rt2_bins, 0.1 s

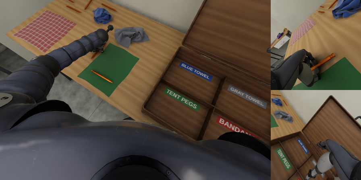R 326 -333 397, 0 0 -100, 100 0 0, 96, tips 15 -12 123, 21 106 124, 4 106 125, -13 107 122, -28 104 102. L 605 365 -4, 0 0 -100, -35 -94 0, 3, tips 17 -33 107, 18 -59 108, 7 -43 74, -10 -40 66, -21 -39 60. Base. Head 10 69. Camera 105 9 640, 36 6 -93, 17 -98 0

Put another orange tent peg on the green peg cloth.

0 128 128 128 128 128 128 0 128 128 128 128 128 128 128 128 128 128 128 128 128 128 128 128 128 131 128 128 128 253 128 127 127 129 130 128 128 128 126 128 128 126 129 128 126 128 128 128 128 128
